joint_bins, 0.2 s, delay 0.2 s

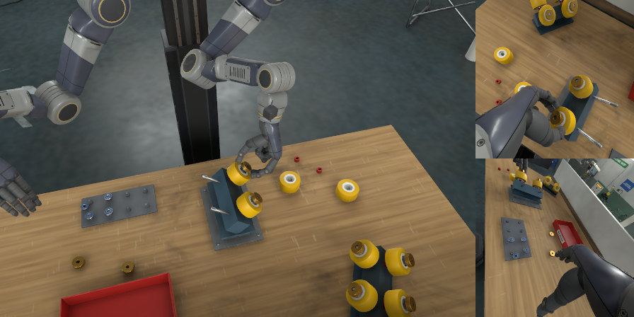R joints 69 44 -19 77 56 -114 -74, 389 -491 153, 0 1 -100, 71 70 0, 96, tips 15 -12 123, 21 106 124, 4 106 125, -13 107 122, -28 104 102. L joints 105 -44 -97 113 -29 -100 45, 426 56 127, 0 -71 -70, -51 -61 61, 37, tips 15 -21 124, 24 -74 126, 6 -73 125, -10 -40 66, -21 -39 60. Torso joints 663. Base. Camera 1010 -122 870, -63 16 -76, 25 97 0

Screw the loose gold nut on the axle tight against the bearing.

128 128 128 128 128 128 128 255 128 128 128 128 128 128 128 128 128 128 128 128 128 128 128 128 128 128 128 128 128 128 68 128 126 128 128 130 128 128 130 128 128 128 128 128 128 128 128 128 128 128
